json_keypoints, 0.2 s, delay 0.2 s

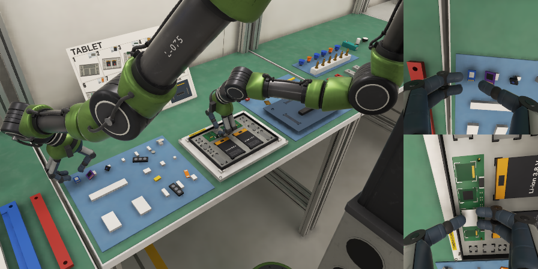R 474 -64 19, 1 0 -100, -100 -2 -1, 16, tips 0 -16 129, 12 17 131, -12 17 131. L 549 413 32, 0 0 -100, 0 -100 0, 24, tips 0 21 129, 12 -20 131, -12 -20 131. Base. Camera -180 516 722, 61 -47 -64, -60 -80 2
{"right": {"points": [472.9, -64.1, 138.8, 491.9, -63.5, 18.9, 455.9, -64.2, 18.6], "thumb": [0.0, -16.5, 128.5], "index": [11.5, 16.6, 130.9], "middle": [-11.5, 16.6, 130.8]}, "left": {"points": [549.2, 413.3, 152.2, 549.0, 391.4, 32.2, 549.1, 435.0, 32.2], "thumb": [0.0, 20.8, 129.5], "index": [11.5, -19.9, 131.0], "middle": [-11.5, -20.1, 130.7]}, "base": [0.0, 0.0, 0.000]}

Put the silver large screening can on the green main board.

{"right": {"points": [472.5, -64.1, 148.8, 492.4, -63.7, 29.0, 454.5, -64.2, 28.7], "thumb": [0.0, -18.1, 128.7], "index": [11.5, 18.5, 130.9], "middle": [-11.5, 18.5, 130.8]}, "left": {"points": [549.1, 413.3, 152.1, 548.9, 391.6, 32.1, 549.1, 434.8, 32.1], "thumb": [0.0, 20.7, 129.5], "index": [11.5, -19.8, 131.1], "middle": [-11.5, -19.2, 130.0]}, "base": [-0.2, 0.0, 0.000]}
